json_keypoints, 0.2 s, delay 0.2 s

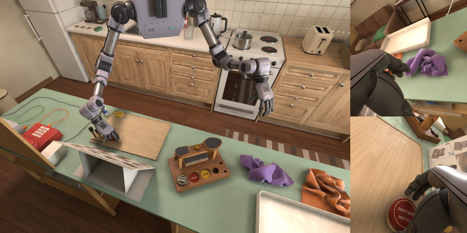R 436 -413 33, 0 0 -100, 71 70 0, 68, tips 14 6 125, 24 88 126, 5 88 125, -11 40 66, -27 38 60. L 592 425 256, 0 0 -100, -100 0 0, 96, tips 15 12 123, 26 -105 124, 5 -106 125, -16 -106 122, -40 -102 103. Base. Camera 1162 -147 892, -68 14 -72, 21 98 -1
{"right": {"points": [436.2, -413.0, 152.7, 405.2, -443.4, 32.6, 467.3, -381.7, 32.9], "thumb": [14.5, 5.6, 124.5], "index": [24.2, 87.9, 125.5], "middle": [5.0, 88.3, 125.2], "ring": [-11.3, 40.2, 66.0], "little": [-27.1, 37.9, 59.8]}, "left": {"points": [592.1, 424.8, 376.1, 534.2, 424.7, 256.1, 650.2, 424.8, 256.2], "thumb": [15.0, 12.0, 123.1], "index": [25.9, -105.4, 124.4], "middle": [5.0, -106.2, 125.3], "ring": [-16.1, -106.3, 121.7], "little": [-39.7, -102.0, 103.2]}, "base": [0.0, 0.0, 0.000]}

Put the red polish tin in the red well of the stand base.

{"right": {"points": [436.1, -413.0, 150.2, 406.7, -442.3, 30.1, 466.1, -383.3, 30.3], "thumb": [15.5, 8.1, 124.5], "index": [24.2, 85.4, 125.5], "middle": [5.0, 84.8, 125.2], "ring": [-11.3, 40.2, 66.1], "little": [-27.1, 37.9, 59.9]}, "left": {"points": [592.0, 424.8, 376.1, 534.1, 424.6, 256.0, 650.1, 424.6, 256.1]}, "base": [0.1, 0.0, 0.000]}
